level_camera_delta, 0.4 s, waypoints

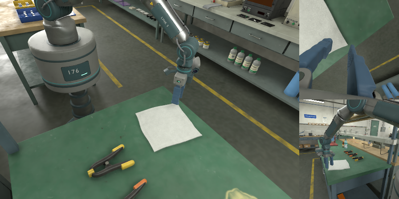R 163 577 676, -1 100 0, 41 0 91, 46. Camera 1443, 3 67 74, 100 -4 0

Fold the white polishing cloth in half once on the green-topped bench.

R499533499500500500500
